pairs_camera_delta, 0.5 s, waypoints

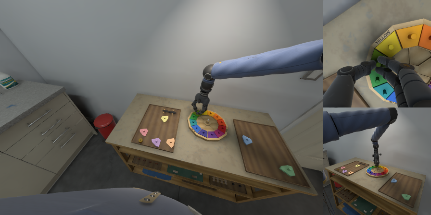R 302 30 899, 0 71 71, 70 51 -51, 0, tips 0 -13 176, 15 10 178, -15 6 177. Base. Camera 707, 0 -71 -70

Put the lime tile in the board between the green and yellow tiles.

position x=-1 y=+2 z=+2 grip=+1 thumb thumb_x=+0 thumb_y=+0 thumb_z=+0 index index_x=+0 index_y=+1 index_z=+0 middle middle_x=+0 middle_y=+3 middle_z=+0
